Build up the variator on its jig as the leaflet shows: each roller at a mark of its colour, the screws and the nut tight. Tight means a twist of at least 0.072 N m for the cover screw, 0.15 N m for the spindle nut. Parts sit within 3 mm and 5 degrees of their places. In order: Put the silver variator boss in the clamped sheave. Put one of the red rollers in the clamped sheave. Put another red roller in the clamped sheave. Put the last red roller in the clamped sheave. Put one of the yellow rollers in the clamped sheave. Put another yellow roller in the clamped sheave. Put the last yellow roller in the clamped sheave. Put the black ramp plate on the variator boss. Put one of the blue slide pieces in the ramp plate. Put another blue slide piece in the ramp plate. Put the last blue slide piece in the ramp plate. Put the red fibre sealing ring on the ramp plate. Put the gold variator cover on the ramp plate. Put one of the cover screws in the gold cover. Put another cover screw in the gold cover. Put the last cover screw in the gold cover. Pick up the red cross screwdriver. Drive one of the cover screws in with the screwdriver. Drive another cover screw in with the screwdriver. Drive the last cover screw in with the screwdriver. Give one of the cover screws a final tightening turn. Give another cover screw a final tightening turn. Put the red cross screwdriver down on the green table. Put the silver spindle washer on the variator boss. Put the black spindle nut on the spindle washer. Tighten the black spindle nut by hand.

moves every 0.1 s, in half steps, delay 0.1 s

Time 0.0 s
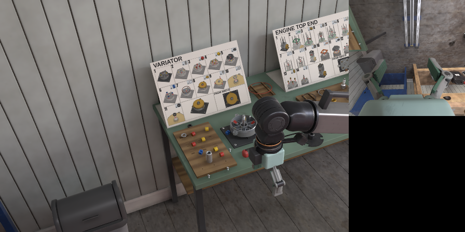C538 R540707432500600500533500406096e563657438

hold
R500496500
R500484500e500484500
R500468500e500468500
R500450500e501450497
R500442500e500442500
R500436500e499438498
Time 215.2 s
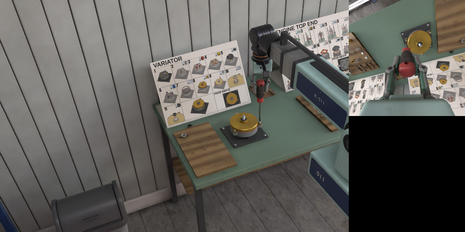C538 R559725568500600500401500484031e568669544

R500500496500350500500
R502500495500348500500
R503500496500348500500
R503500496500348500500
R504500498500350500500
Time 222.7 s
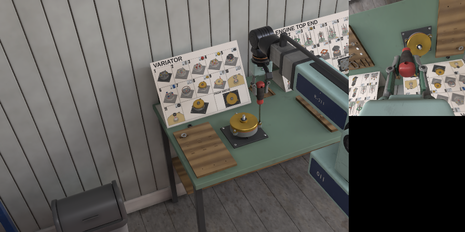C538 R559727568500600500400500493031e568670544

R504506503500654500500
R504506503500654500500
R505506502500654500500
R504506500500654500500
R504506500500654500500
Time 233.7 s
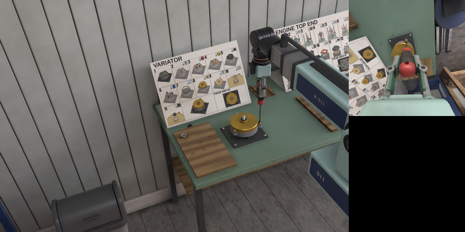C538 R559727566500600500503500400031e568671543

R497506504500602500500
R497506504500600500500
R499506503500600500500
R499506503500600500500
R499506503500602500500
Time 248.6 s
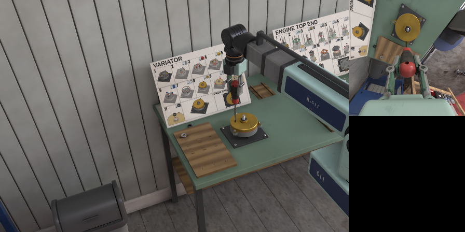C538 R534720561500600500579500439031e547665540

R498540483
hold
R499510498
hold
hold
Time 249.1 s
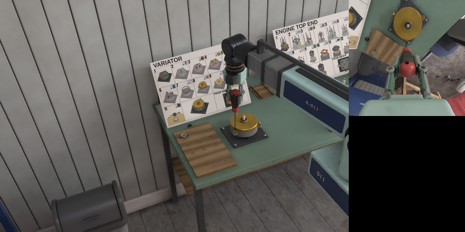C538 R533727557500600500585500447031e547670536

R498508501500532500500
R498508501500564500500
R496508500500590500500
R496506500500598500500
R496506502500600500500
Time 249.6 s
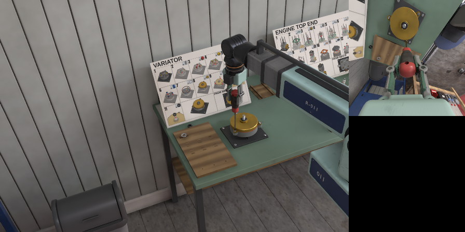C538 R533727557500600500567500426031e546671536

R496506502500602500500
R497506504500602500500
R496506502500602500500
R497506504500600500500
R499506503500600500500
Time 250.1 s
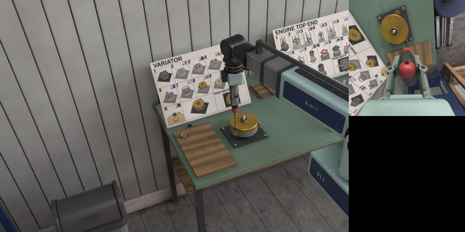C538 R532727557500600500493500400031e546671536

R499506503500600500500
R499506503500602500500
R499506503500602500500
R499506503500600500500
R500506504500600500500
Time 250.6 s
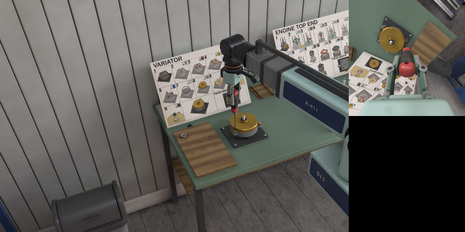C538 R532727557500600500434500425031e546671537

R500506504500600500500
R500506504500602500500
R500506504500602500500
R502506504500602500500
R502506504500602500500
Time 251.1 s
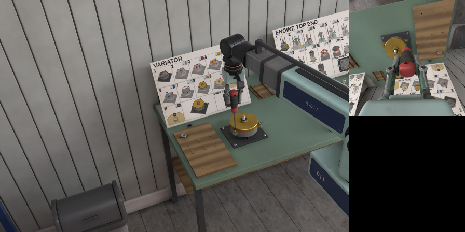C538 R532727558500600500401500486031e545671537

R502506504500602500500
R501506502500598500500
R501506502500580500500
R501506502500558500500
R501506502500544500500
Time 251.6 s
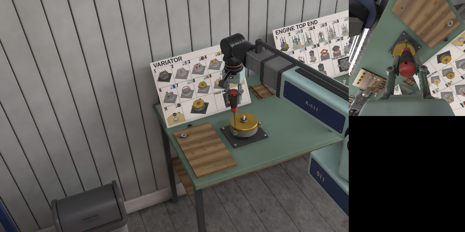C538 R532727559500600500415500553031e546671538

R501506502500538500500
R500506500500536500500
R500500500500492500500
hold
hold
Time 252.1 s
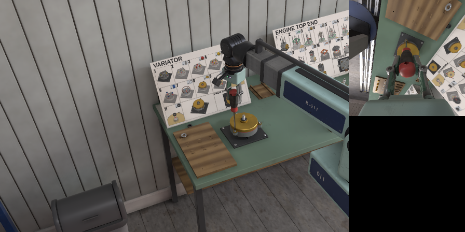C538 R532727559500600500427500569031e546671538

hold
hold
R500504500500516500500
R500506500500534500500
R500506500500548500500
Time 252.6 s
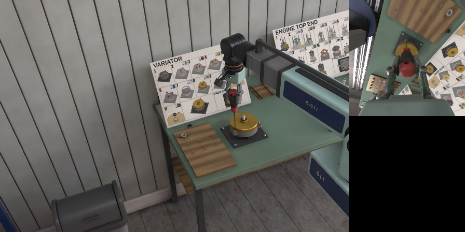C538 R532727559500600500425500566031e546671538

R500506500499548498500
R500506500500536500500
hold
hold
hold
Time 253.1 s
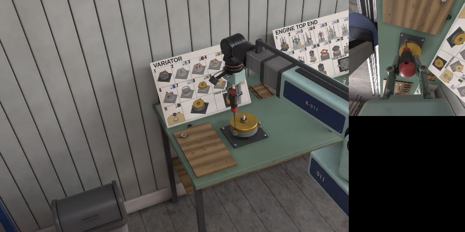C538 R533727559500600500445500584031e546671537

R498506501
hold
R498506501500498500500
R498504501500492500500
R498498501500490500500
R498488501
R511488490500496500500
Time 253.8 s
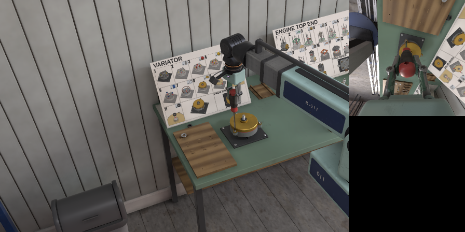C538 R532727559500600500442500582031e546670538

R529498473
R543520457502482495500
R547538455504452485500
R542546462505418473500
R533542473502394463500
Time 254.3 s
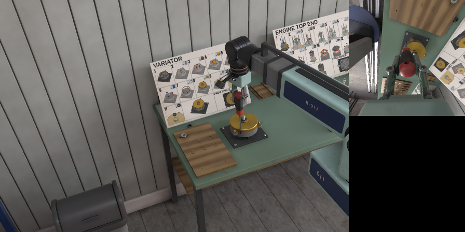C538 R538728553503600501434501575031e550672531

R525534479495382458500
R521528483490378452500
R520526486482378449500
R518526487476380447500
R518524487468384444500
